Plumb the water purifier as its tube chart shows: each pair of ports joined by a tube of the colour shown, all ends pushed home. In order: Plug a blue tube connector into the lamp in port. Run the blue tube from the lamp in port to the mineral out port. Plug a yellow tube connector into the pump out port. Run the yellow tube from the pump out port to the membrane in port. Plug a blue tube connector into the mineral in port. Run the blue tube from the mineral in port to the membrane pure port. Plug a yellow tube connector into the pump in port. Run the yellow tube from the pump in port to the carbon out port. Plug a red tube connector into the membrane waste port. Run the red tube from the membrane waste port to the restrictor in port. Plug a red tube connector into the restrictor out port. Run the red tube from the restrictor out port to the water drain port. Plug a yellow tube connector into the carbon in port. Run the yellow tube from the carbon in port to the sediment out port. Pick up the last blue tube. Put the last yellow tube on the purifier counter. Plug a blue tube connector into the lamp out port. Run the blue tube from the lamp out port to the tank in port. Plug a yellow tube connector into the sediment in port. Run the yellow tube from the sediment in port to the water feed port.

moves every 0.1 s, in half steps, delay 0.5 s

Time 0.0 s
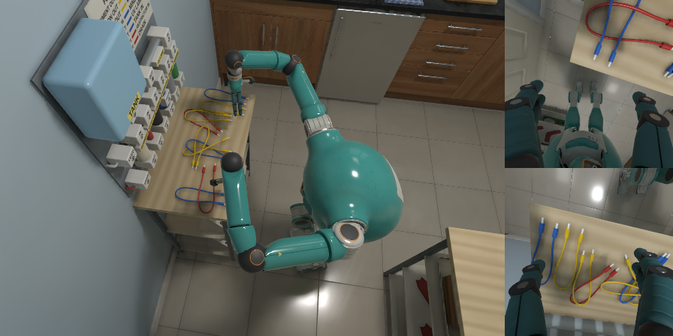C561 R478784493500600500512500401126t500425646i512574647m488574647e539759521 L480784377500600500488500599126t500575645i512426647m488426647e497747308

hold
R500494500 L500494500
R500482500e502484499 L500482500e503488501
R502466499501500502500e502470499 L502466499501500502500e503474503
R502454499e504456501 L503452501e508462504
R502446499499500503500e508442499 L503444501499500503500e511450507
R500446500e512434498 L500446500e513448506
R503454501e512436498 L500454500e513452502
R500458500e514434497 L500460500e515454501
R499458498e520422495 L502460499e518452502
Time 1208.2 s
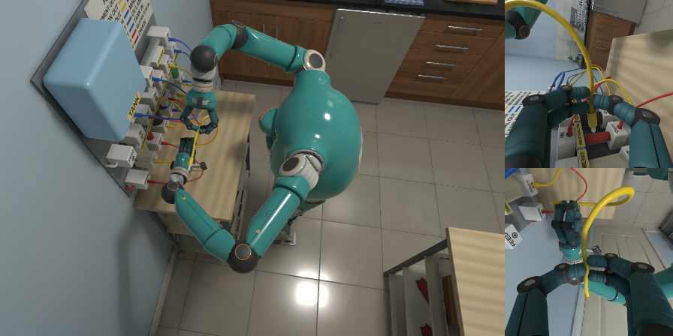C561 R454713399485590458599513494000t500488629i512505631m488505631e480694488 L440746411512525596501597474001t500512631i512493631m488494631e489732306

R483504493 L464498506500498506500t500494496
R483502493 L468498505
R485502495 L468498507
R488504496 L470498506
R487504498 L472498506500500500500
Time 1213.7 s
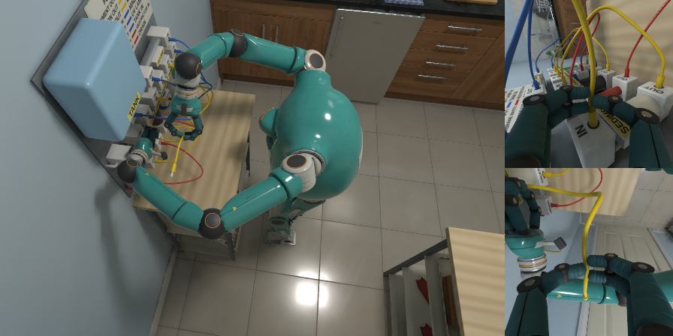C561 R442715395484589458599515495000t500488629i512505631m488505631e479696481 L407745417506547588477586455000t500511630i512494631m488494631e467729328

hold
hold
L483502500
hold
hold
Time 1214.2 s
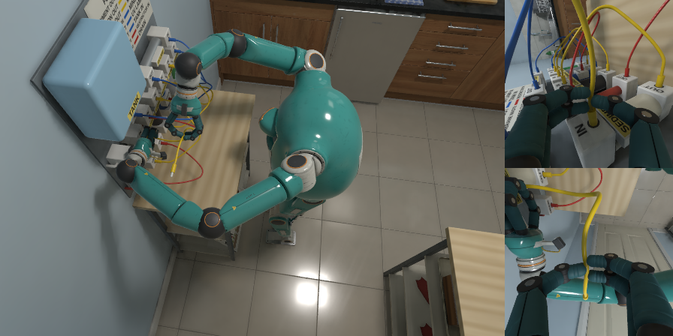C561 R443715395484589458599516495000t500488629i512505631m488505631e479696481 L407744417506547588477586455000t500511630i512494631m488494631e466729329

hold
L487502500
L497502499
L503502497
L508502497
L510502499
L510500499i500505497m500505497
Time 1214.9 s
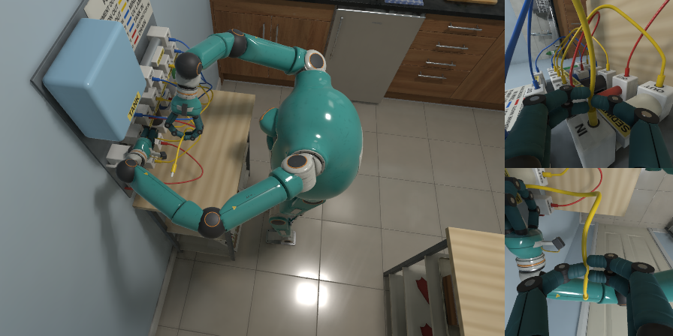C561 R443715395484589458599516495000t500488629i512505631m488505631e479696481 L407744417506547588477586455000t500511630i512494631m488494631e467729329

hold
L506500500m500506496
L504500501
hold
hold
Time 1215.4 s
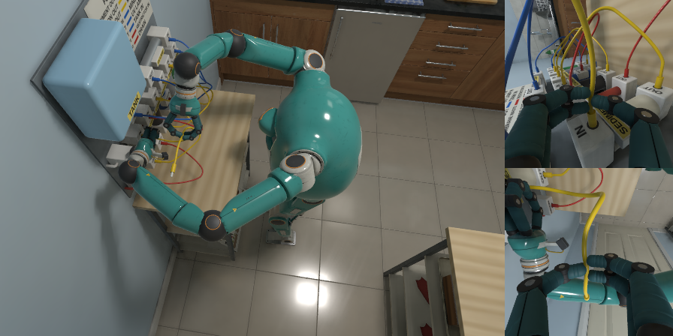C561 R442715395484589458599515495000t500488629i512505631m488505631e479696481 L408745416505547588477586455000t500511630i512494631m488494631e468729326

hold
L504500501t500494496i500504498m500504497
Lt500496497i500501498m500501498
L504502501t500507499i500489500m500489499
Lt500511500i500485500m500485499
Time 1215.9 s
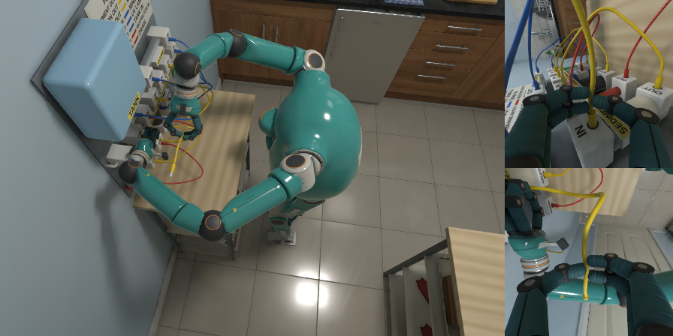C561 R442715395484589458599515495000t500488629i512505631m488505631e479696481 L408745416505547588477586455000t500511630i512494631m488494631e468729326

Lt500512500i500485500m500485499
L500500500t500507500i500491500m500491500
Li500497500m500497500
Lt500500499
Lt500499500
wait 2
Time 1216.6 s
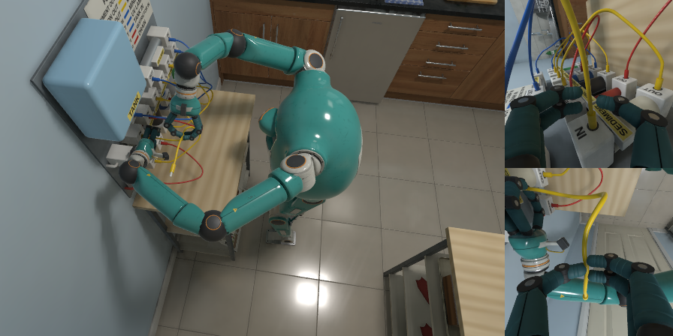C561 R442715395484589458599515495000t500488629i512505631m488505631e479696481 L408745416505547588477586455025t500522630i512480630m488480630e468729326

Lm500500501
hold
hold
L504494492
L505490485502500499500
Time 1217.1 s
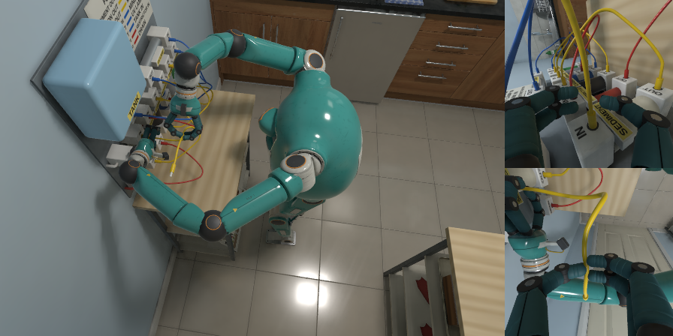C561 R442715395484589458599515495000t500488629i512505631m488505631e479696481 L408745416505547588477586455027t500522630i512479630m488479631e468729326

L507486476
L508484469504500499500
L510484462507498495500
L509490459509498495500
L506496456511498494500
L503498454514496491500
L502500453516496490500
L502502453518496490500
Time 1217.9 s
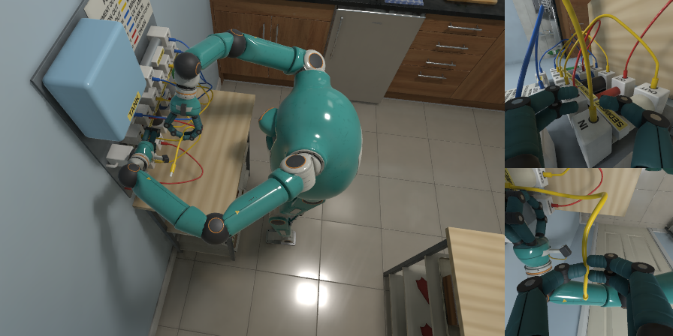C561 R442715395484589458599515495000t500488629i512505631m488505631e479696481 L410741410505545589478588457027t500522630i512479630m488479631e472728322

L502502453517494488500
L505500454518494490500
L507502455519494489500
L509502454519492487500
L509504454519492487500
